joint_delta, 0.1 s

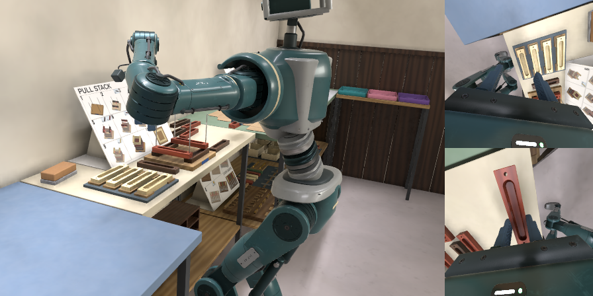R joints 91 79 -102 104 -93 80 -70, 403 -421 74, 0 0 -100, -99 -10 0, 30. L joints 91 86 -69 134 106 -106 -62, 290 330 225, 0 0 -100, 93 -37 0, 66. Torso joints 364. Base. Camera -401 1114 493, 47 -83 -30, -86 -51 6

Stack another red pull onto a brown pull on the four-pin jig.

R502486506515500509529490 L500501500500500501499500 B500500500
